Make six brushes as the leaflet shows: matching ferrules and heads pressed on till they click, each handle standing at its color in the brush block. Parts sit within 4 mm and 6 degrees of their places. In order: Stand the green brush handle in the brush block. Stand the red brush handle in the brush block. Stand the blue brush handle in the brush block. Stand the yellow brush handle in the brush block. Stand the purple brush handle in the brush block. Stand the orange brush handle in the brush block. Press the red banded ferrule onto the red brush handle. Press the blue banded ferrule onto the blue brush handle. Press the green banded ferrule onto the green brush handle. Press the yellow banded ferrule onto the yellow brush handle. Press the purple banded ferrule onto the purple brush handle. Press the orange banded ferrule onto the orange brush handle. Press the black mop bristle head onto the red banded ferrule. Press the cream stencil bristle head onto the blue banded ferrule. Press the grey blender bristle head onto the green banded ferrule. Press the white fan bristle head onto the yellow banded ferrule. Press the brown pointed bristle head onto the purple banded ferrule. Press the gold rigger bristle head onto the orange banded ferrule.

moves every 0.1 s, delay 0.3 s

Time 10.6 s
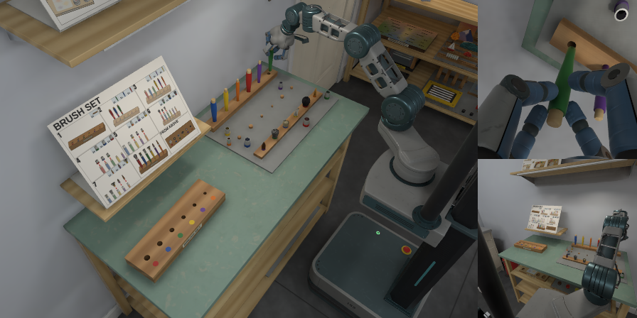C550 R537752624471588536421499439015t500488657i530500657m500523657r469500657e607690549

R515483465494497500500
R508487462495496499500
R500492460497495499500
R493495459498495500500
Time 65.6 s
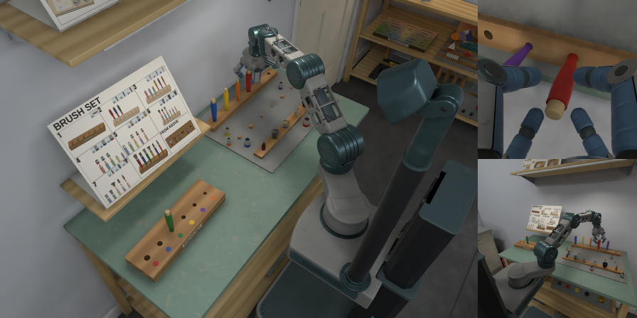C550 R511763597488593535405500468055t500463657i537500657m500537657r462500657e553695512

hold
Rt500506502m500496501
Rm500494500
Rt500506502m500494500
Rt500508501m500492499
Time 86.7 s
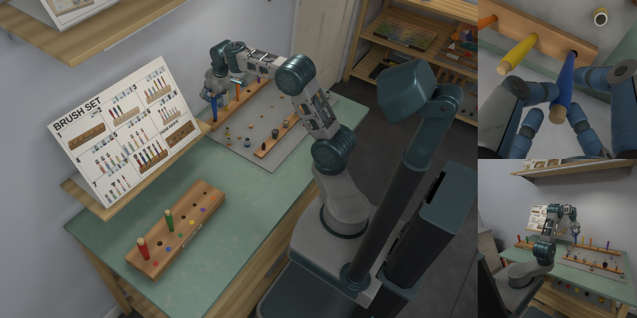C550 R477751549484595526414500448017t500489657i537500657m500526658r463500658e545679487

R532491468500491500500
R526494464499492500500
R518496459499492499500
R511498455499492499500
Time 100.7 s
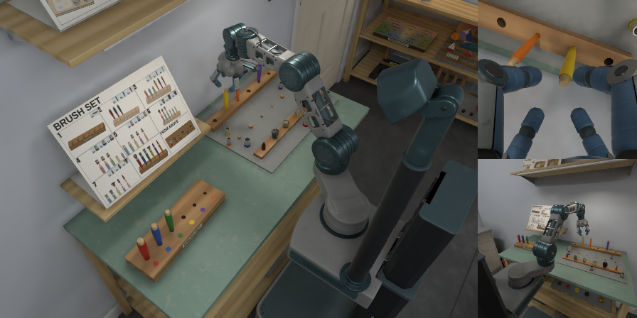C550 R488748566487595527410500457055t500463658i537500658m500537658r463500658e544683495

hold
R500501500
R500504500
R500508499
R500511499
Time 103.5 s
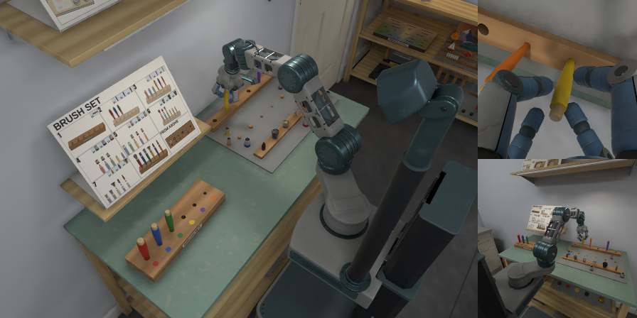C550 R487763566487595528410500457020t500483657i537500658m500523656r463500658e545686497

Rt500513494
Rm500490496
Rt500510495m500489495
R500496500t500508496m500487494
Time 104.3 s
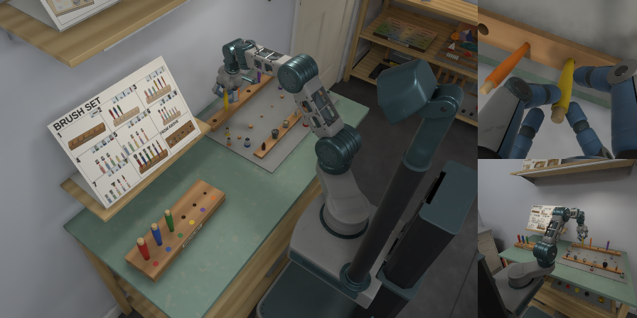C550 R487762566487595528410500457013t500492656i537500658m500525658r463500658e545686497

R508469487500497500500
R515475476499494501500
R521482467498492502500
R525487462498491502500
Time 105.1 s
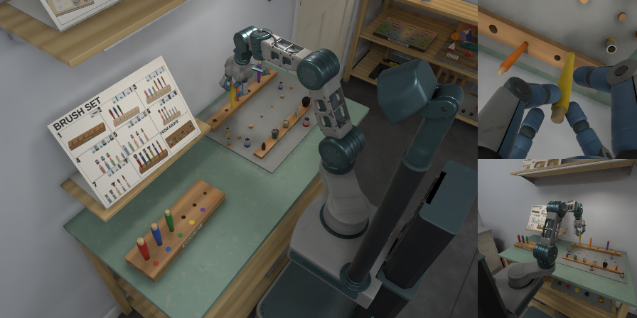C550 R497744550480595525416497446013t500492656i537500658m500525658r463500658e564672483

R498500452499491500500
R496501452499491500500
R496501453499492499500
R497500453499492499500
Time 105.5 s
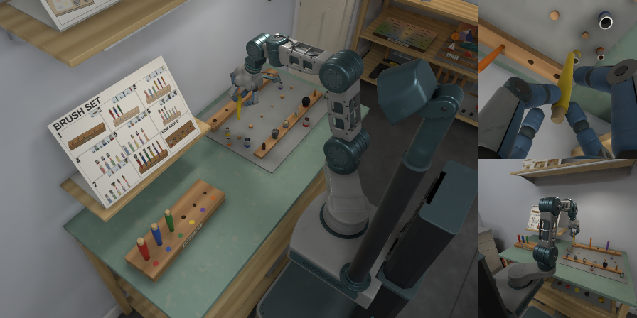C550 R501742532476595521424495435013t500492656i537500658m500524658r463500658e574668473

R497500453499491500500e516498490
R497500453499491500500
R498499453499492500500
R496499452499492500500
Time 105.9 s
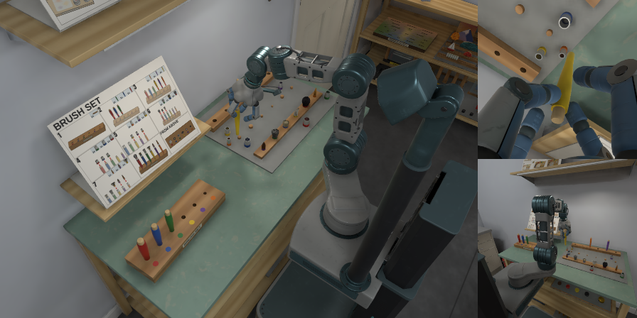C550 R500742511474595518433495426013t500492656i537500658m500524658r463500658e581666467

R496500453499491499500
R493501456499491499500
R487502458500490500500
R480502459500490500500
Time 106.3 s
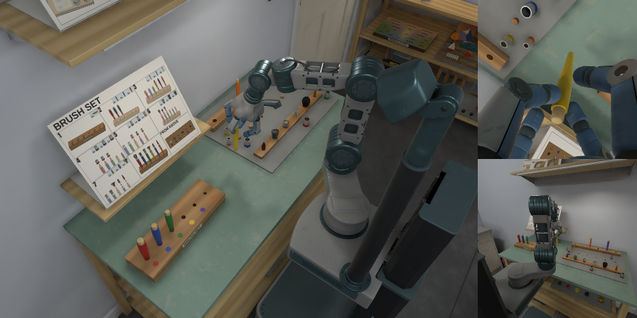C550 R499742491472595514443495418013t500492656i537500658m500524658r463500658e586666464

R475501460499489500500
R473501462499489500500
R473501462500489500500
R473501462500489500500
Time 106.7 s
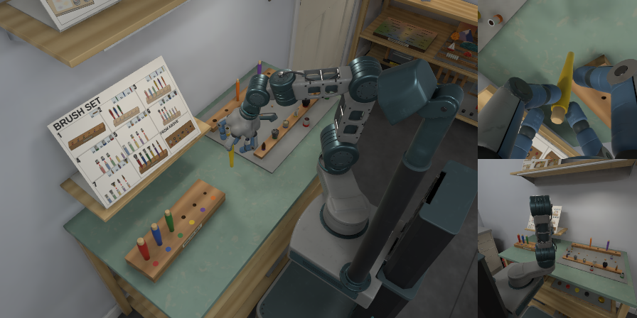C550 R492743473470595510455495411013t500493656i537500658m500524658r463500658e581666464

R473500463500489500500
R472501463499489500500
R472502463499489500500
R470501464500490501500
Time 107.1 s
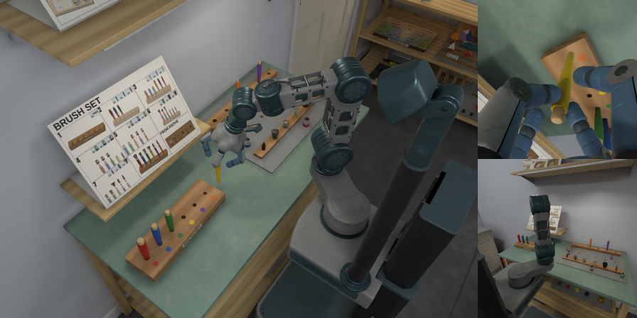C550 R481743456470595505470496405013t500493656i537500658m500524658r463500658e569666462

R469499466500491501500
R465498473500492501500
R462500480500494500500
R469507487500496500500
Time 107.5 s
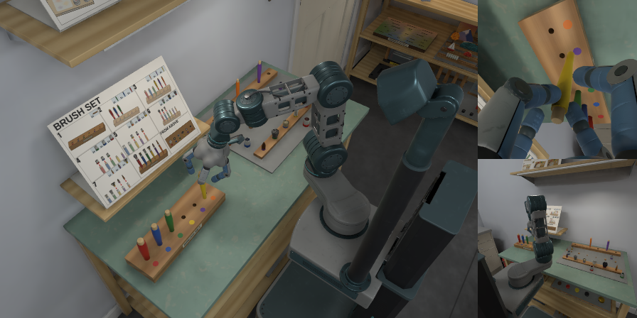C550 R467743439469595500487495401013t500493656i537500658m500524658r463500658e555667457

R480515492500497501500
R491519498
R498520501
R500516501
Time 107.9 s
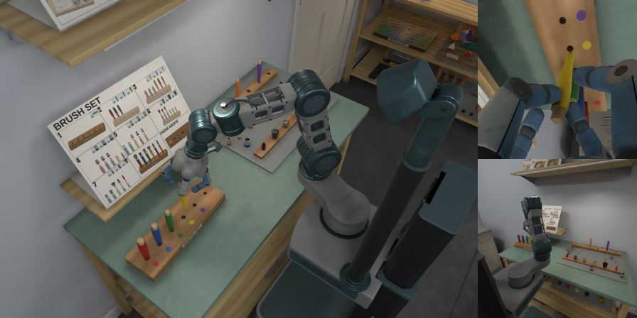C550 R455745432470595498493496400013t500493656i537500658m500524658r463500658e542670452

R500510500e499504502
hold
R501501501
hold
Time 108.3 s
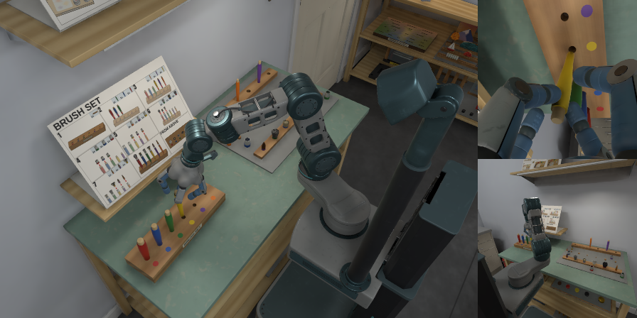C550 R453753432469595497494495400013t500493656i537500658m500524658r463500658e540671452

hold
hold
hold
R500501501
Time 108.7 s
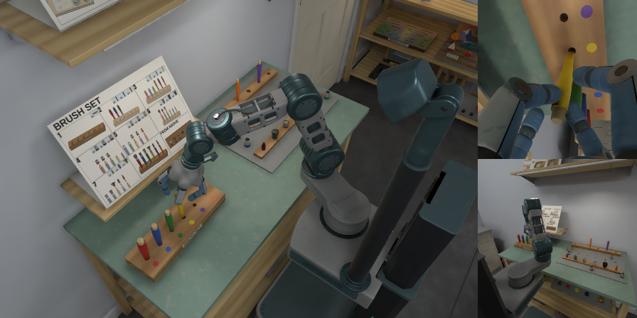C550 R453753432469595497494495400013t500493656i537500658m500524658r463500658e540671452

R501502501
R502502502499500500500
R502502501
hold
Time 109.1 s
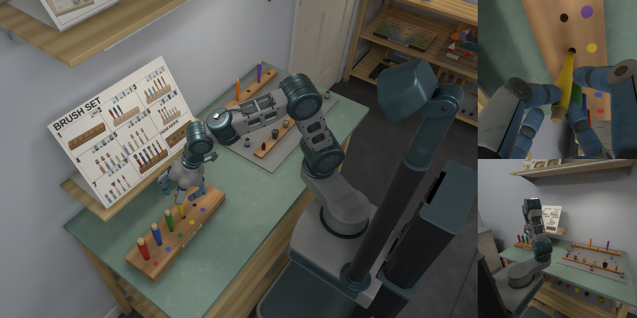C550 R453754432469595497494495400013t500493656i537500658m500524658r463500658e540671452

hold
R500500500
hold
hold
hold
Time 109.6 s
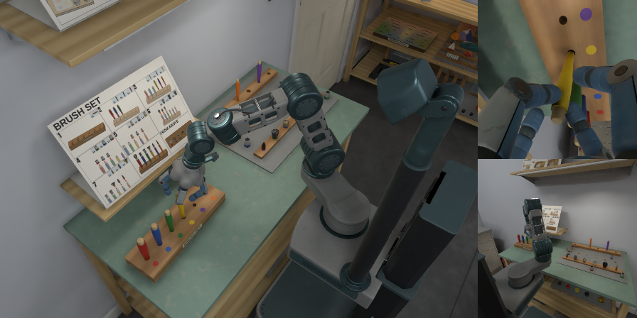C550 R454755433469595497494495400013t500493656i537500658m500524658r463500658e541671453

R501501500
hold
R501502499
R500503499
R500504500
R500504500
R501506500
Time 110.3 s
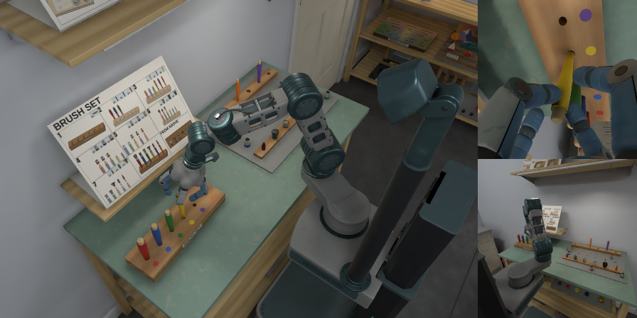C550 R454755432469595497494495400013t500493656i537500658m500524658r463500658e540671453

R501507500
R500508500
R500508500
R500508500
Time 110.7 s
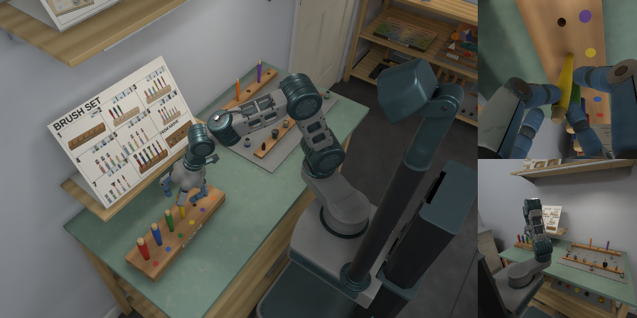C550 R454758432469595497494495400013t500493656i537500658m500524658r463500658e540672452

R500507500
R500505500
R500503500
R500502500
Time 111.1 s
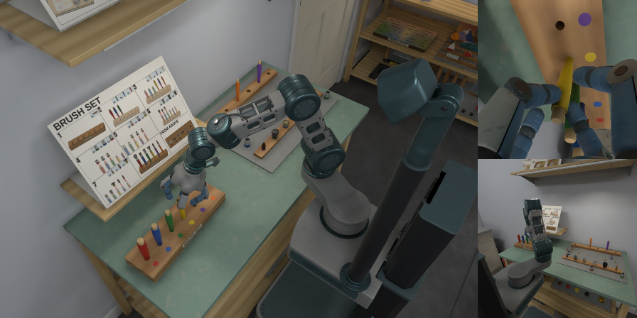C550 R454761432469595497494495400013t500493656i537500658m500524658r463500658e539672452

hold
hold
Rt500504498m500493497
Rt500499500m500501500
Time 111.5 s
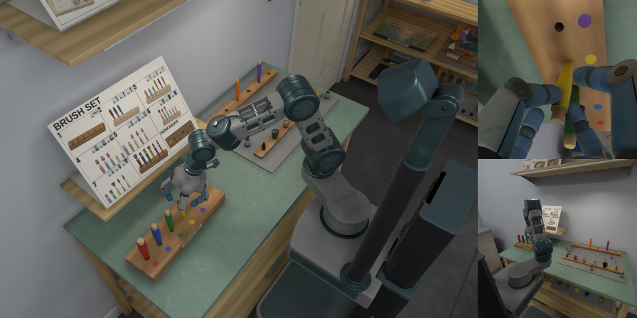C550 R454762432469595497494494400013t500493656i537500658m500525658r463500658e539672452

Rt500498500i502500500m500502500r498500500
R500500500t500496500i505500500m500504500r495500500
R500498500t500482501i511500500m500510500r489500500
R500495501t500479501i512500500m500513500r489500500
R500490501t500477501i506500500m500508500r494500500
R500485501i499500500r502500500
R500479500i493500500r507500500
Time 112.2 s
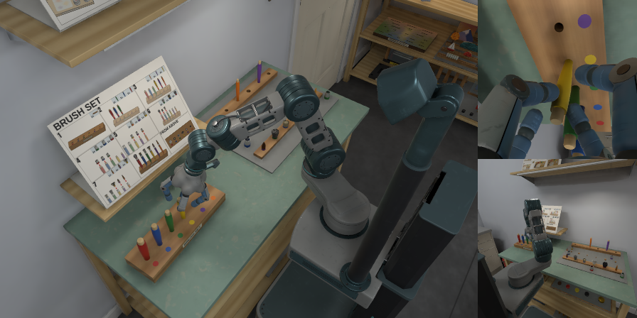C550 R454762432469595497494495400031t500482656i544500658m500532658r456500658e539672452

R500476500i491500500r509500500
R500476500i491500500r508500500
R500479500
R499482500
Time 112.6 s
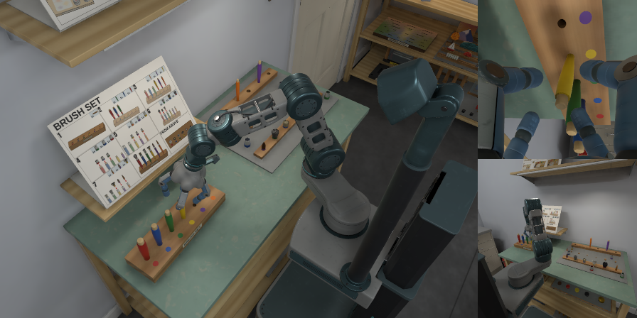C550 R454754433469595497494494400054t500464657i545500658m500537658r457500658e541671453

R499486501
R499490501
R500495500
R500498500
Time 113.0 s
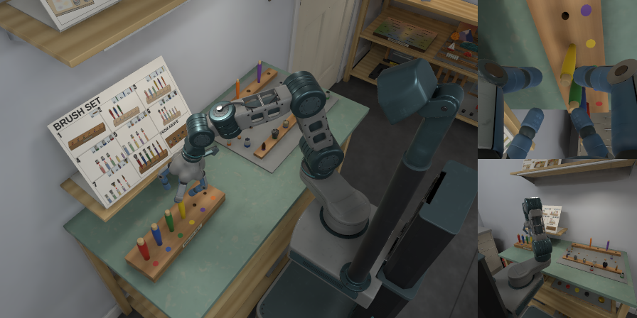C550 R454746433469595497494494400055t500464657i537500658m500537658r463500658e543670453

hold
hold
hold
R503500502500501500500
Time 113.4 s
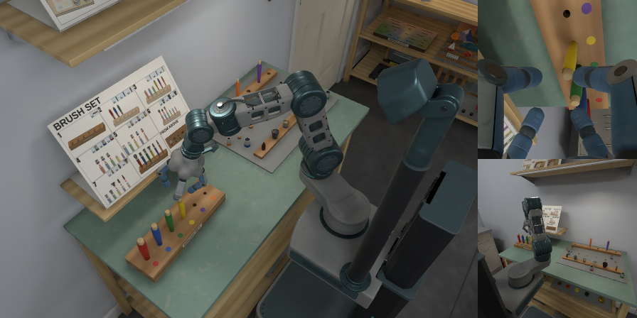C550 R454744433469595497494495400055t500464657i537500658m500537658r463500658e543670453

R506500505500502500500
R511499512501504501500
R515498519501506501500
R521496525501508500500
R526496530501510500500
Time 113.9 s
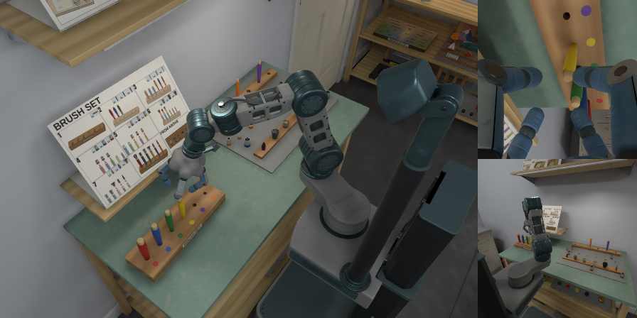C550 R456744435469595497492495400055t500464657i537500658m500537658r463500658e546669454

R529496533501511500500
R530496534501511500500
R529497535502511500500
R529498534502510500500
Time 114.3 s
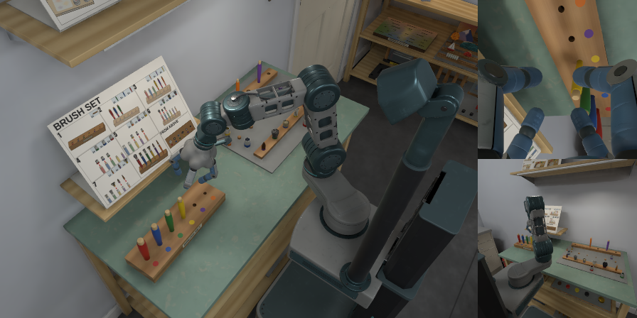C550 R465742446468595503479496402055t500464657i537500658m500537658r463500658e557667459

R529498534501510500500
R528498535501511500500
R526498535502511500500
R526498534502511500500
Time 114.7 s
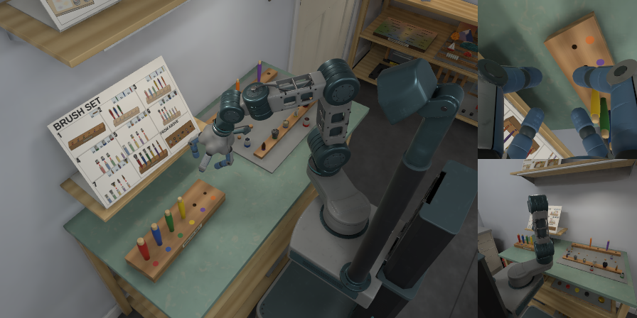C550 R477741461468594510464498407055t500464657i537500658m500537658r463500658e570666462

R526497534501511500500
R527496535501511501500
R526496535502511501500
R526497534502511500500
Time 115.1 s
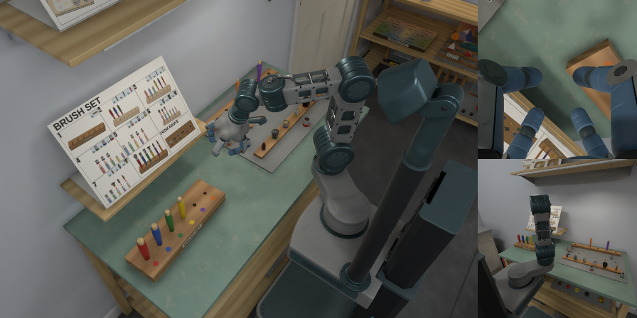C550 R489740476469594517450499414055t500464657i537500658m500537658r463500658e581666464

R524498535501510500500
R521499537501510500500
R518500538502509500500
R515501539502507501500
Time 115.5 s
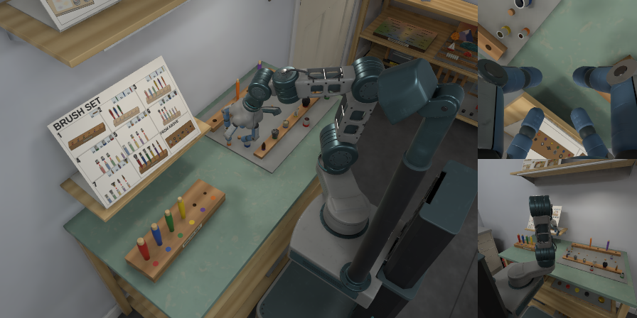C550 R500739491471593523437499423055t500464657i537500658m500537658r463500658e589666464

R512501541502506501500
R511500543502507501500
R509500543503507501500e493500509
R509501543503506501500
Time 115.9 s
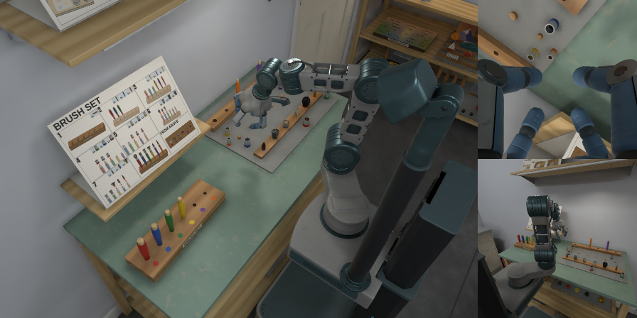C550 R507739508473592528428500431055t500464657i537500658m500537658r463500658e589666463

R510502544502506502500
R508503544502506502500
R507503544502506501500
R509501544503506501500
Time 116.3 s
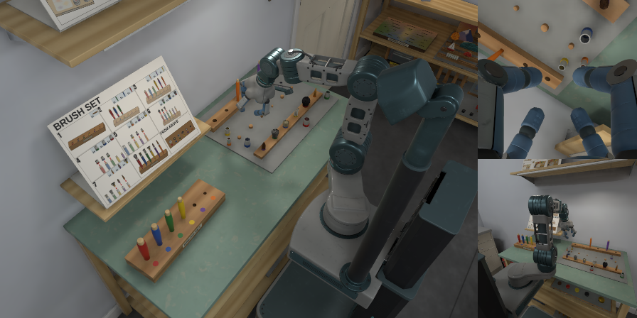C550 R512739527475591533422501438055t500464657i537500658m500537658r463500658e586666467

R508501543503506501500
R508502542503507501500
R507502542502507501500
R506501543502506502500
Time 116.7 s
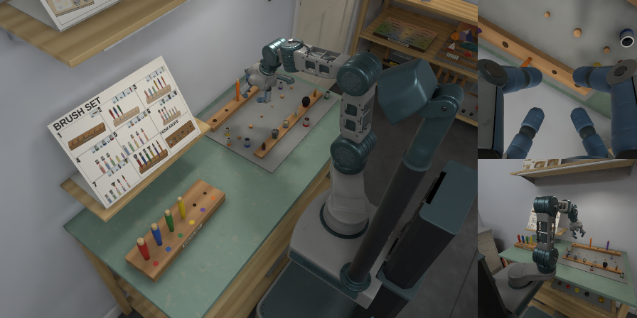C550 R515740546477590537417501445055t500464657i537500658m500537658r463500658e580668474

R507500543503506502500
R509499543503506501500
R510500543503506501500
R510501543503507501500
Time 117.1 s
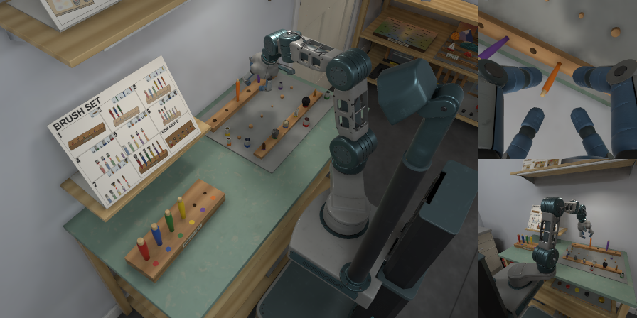C550 R518741565479588542412501453055t500464657i537500658m500537658r463500658e575671483

R509501543502507501500
R507501543502506501500
R507502543503506502500
R506503542503506502500
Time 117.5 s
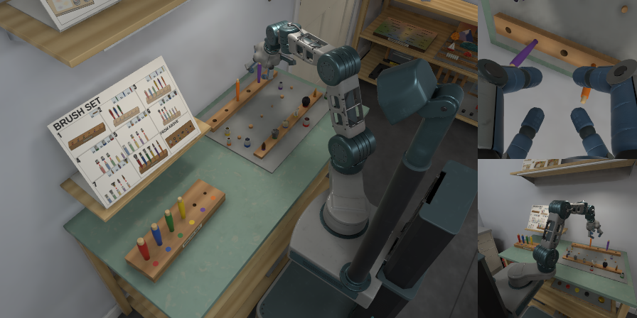C550 R522741583482587546408501462055t500464657i537500658m500537658r463500658e570676494

R503506538502505501500
R499511533502503500500
R496514526
R496514519
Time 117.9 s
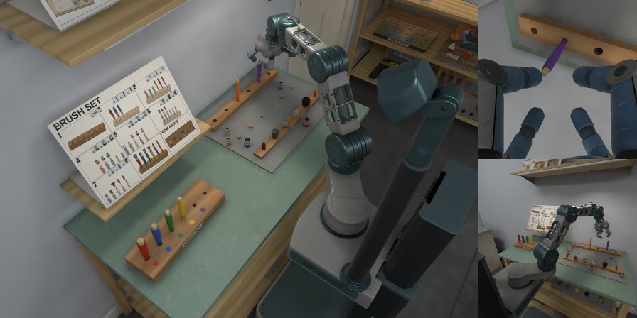C550 R525742602484586549405500470055t500464657i537500658m500537658r463500658e565685506

R496510512
R497506507
R498502503
hold
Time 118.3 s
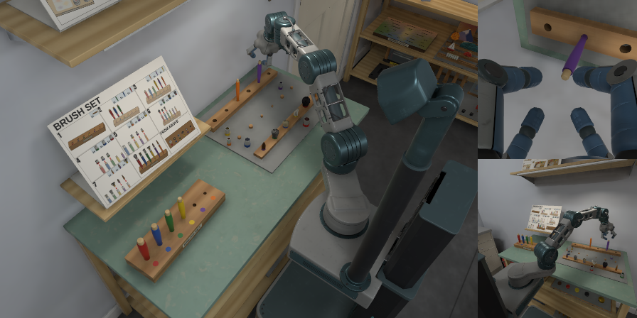C550 R524748612485585550404500471055t500464657i537500658m500537658r463500658e561693513

hold
hold
R500501500
R501504500
R501508500
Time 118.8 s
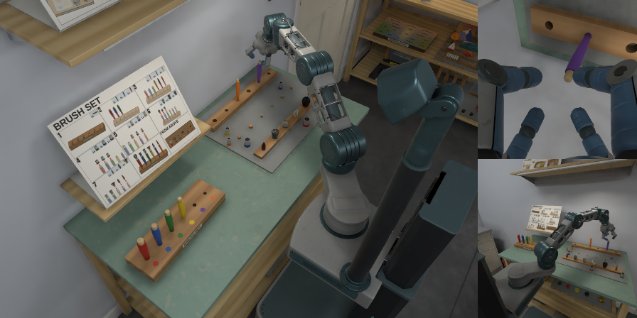C550 R523749613485585551404500471055t500464657i537500658m500537658r463500658e560694514

R500511499
R500515499e504504501
R501518500
R502519501
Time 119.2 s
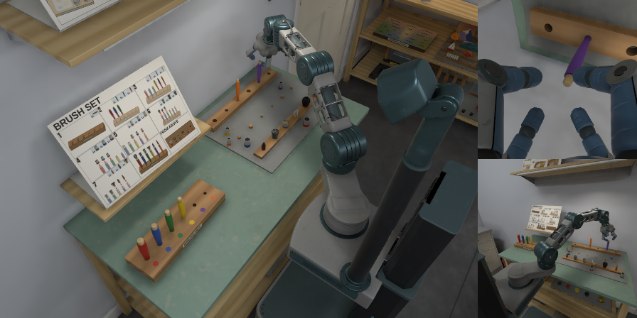C550 R523752613485585551404500472055t500464657i537500658m500537658r463500658e561694514

R500517500
R499514500
R500510500
R500507500
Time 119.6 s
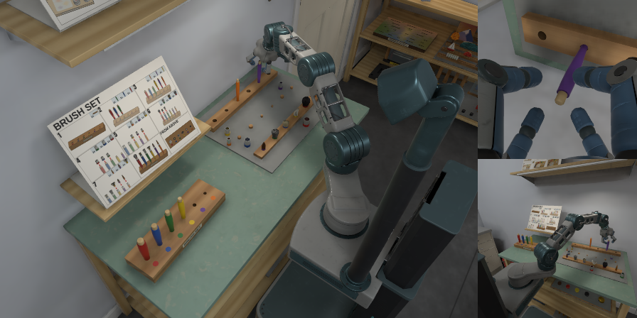C550 R523760613485585551404500471055t500464657i537500658m500537658r463500658e562696515

R499505500
hold
hold
hold
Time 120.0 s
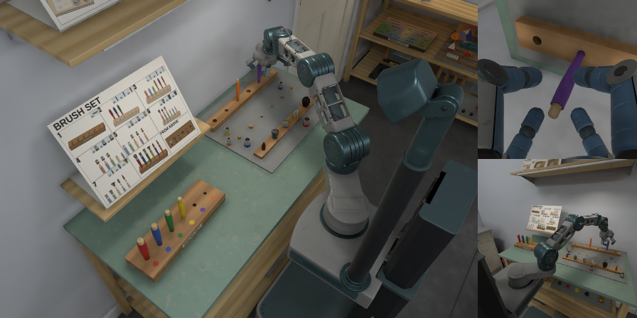C550 R523763613485585551404500471055t500464657i537500658m500537658r463500658e562697515

Rt500508502m500494501
Rt500506502m500496501
Rt500506502m500489497
Rt500506502m500489497
Rt500506502m500489497
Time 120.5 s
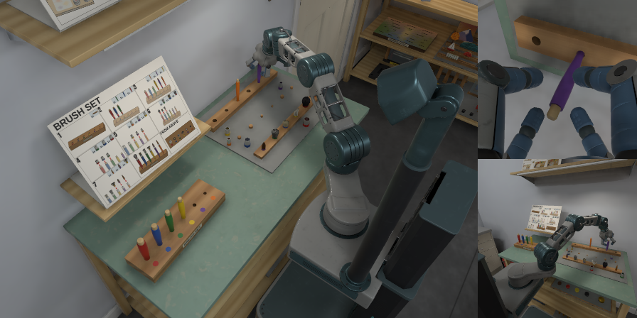C550 R523763614485585551404500471046t500469659i537500658m500534659r463500658e562697515

Rt500508501m500490497
Rt500511499m500491497
Rt500512497m500491496
Rt500510497m500491497
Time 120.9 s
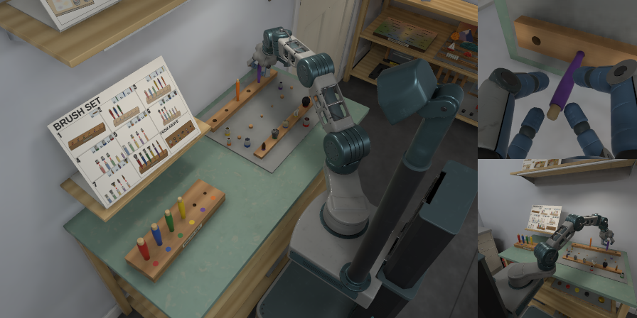C550 R523763614485585551404500471028t500475661i537500658m500522655r463500658e562697515

Rm500492497
Rt500508496m500492496
Rt500511494m500492496
Rt500515492
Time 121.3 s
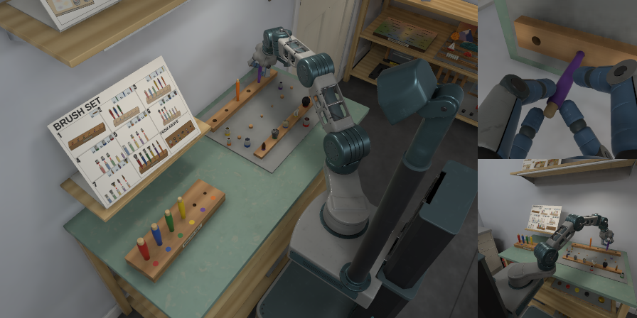C550 R523763614485585551404500471012t500485659i537500658m500516653r463500658e562697515

R501496500t500517491
R501491500
R501482500t500515492
R501475498
